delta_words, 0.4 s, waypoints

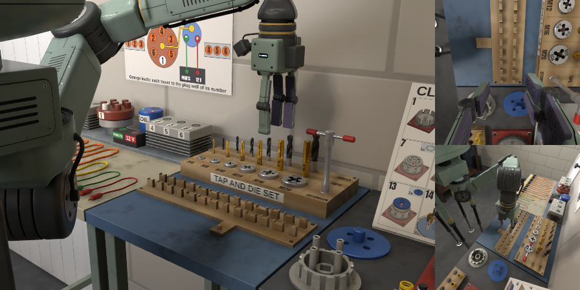R 103 203 792, 1 100 1, 61 -1 79, 50. Base. Camera 416, 0 30 95, 100 -1 0

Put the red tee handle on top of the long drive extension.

R left 13 near 9 tipnear 1 B500500500
